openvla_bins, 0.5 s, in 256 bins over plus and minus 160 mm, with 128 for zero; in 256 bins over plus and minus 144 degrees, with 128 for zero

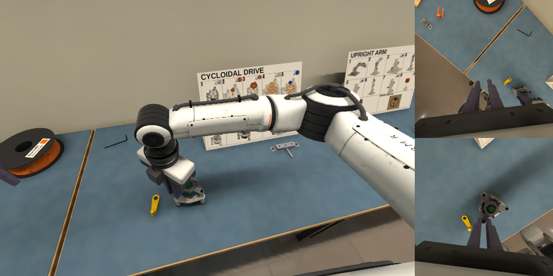R -93 153 498, 0 67 74, 84 40 -36, 13. L -346 79 286, 0 67 74, 45 -66 60, 21. Base. Head -9 48. Camera 571, 0 -67 -74

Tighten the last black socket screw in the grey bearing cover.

128 129 130 128 93 89 27 128 128 128 128 128 128 42 128 128 128 128 128
